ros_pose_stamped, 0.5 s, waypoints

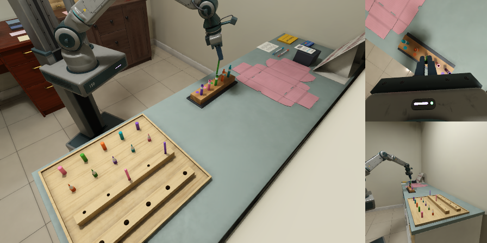R 723 267 207, 35 14 -93, 37 -93 0, 6. Camera 942 -566 657, -30 61 -73, 89 46 2
pose: {position: {x: 0.7226, y: 0.2672, z: 0.2068}, orientation: {x: -0.964, y: -0.186, z: -0.186, w: 0.036}}
gripper: {position: 0.0065}

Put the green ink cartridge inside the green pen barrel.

pose: {position: {x: 0.7262, y: 0.2690, z: 0.1920}, orientation: {x: -0.964, y: -0.186, z: -0.186, w: 0.036}}
gripper: {position: 0.0003}
